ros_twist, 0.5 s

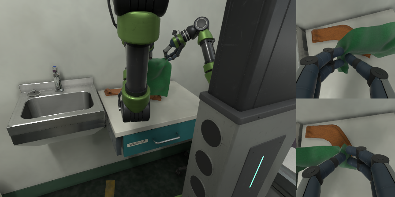R 525 -128 1081, 54 17 -82, 6 -98 -17, 0, tips 0 -7 145, 12 9 146, -12 9 146. L 501 41 1081, 59 -13 -80, -33 -94 -9, 0, tips 0 7 146, 12 -11 147, -12 -9 146. Base. Camera -356 392 1337, 81 -37 -46, -40 -91 4

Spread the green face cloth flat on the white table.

right_twist: {linear: {x: -0.077, y: 0.067, z: 0.026}, angular: {x: 0.12, y: 0.13, z: 0.13}}
right_gripper: {position: 0.000}
right_thumb: {thumb_x: 0.000, thumb_y: 0.000, thumb_z: 0.000}
right_index: {index_x: 0.000, index_y: 0.000, index_z: 0.000}
right_middle: {middle_x: 0.000, middle_y: 0.000, middle_z: 0.000}
left_twist: {linear: {x: -0.042, y: 0.080, z: 0.027}, angular: {x: -0.33, y: -0.13, z: -0.24}}
left_gripper: {position: 0.000}
left_thumb: {thumb_x: 0.000, thumb_y: 0.000, thumb_z: 0.000}
left_index: {index_x: 0.000, index_y: 0.000, index_z: 0.000}
left_middle: {middle_x: 0.000, middle_y: 0.000, middle_z: 0.000}
cmd_vel: {linear: {x: 0.000, y: 0.000}, angular: {z: 0.000}}
